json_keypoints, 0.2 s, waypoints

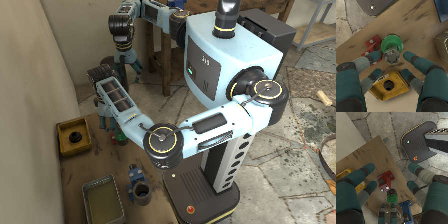R 309 -238 226, 0 1 -100, -87 50 1, 56, tips 19 -36 131, 19 36 131, -19 37 131, -19 -36 131. L 426 -68 158, -1 0 -100, 55 84 0, 37, tips 19 27 131, 19 -27 131, -19 -26 131, -19 26 131. Base. Camera 457 494 778, -28 -63 -72, -91 41 0
{"right": {"points": [309.4, -239.0, 345.9, 341.9, -257.1, 225.7, 276.2, -219.6, 226.1], "thumb": [18.7, -36.1, 131.4], "index": [18.6, 35.8, 130.6], "middle": [-18.6, 36.5, 131.0], "ring": [-18.6, -36.2, 131.1]}, "left": {"points": [426.6, -68.0, 277.8, 441.4, -44.3, 157.7, 410.0, -92.0, 158.0], "thumb": [18.5, 26.8, 130.7], "index": [18.6, -26.5, 130.8], "middle": [-18.6, -26.1, 130.8], "ring": [-18.6, 26.1, 130.8]}, "base": [0.0, 0.0, 0.000]}

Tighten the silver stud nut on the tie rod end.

{"right": {"points": [308.7, -237.4, 345.9, 341.9, -257.0, 226.0, 276.1, -218.9, 225.7], "thumb": [18.7, -36.0, 131.4], "index": [18.6, 36.2, 130.6], "middle": [-18.6, 36.2, 130.9], "ring": [-18.6, -35.9, 131.1]}, "left": {"points": [429.3, -60.9, 276.6, 433.7, -32.5, 156.6, 424.9, -89.0, 156.5], "thumb": [18.5, 26.2, 131.6], "index": [18.6, -26.5, 130.7], "middle": [-18.6, -26.4, 130.9], "ring": [-18.6, 25.4, 130.8]}, "base": [-0.1, 0.1, 0.000]}
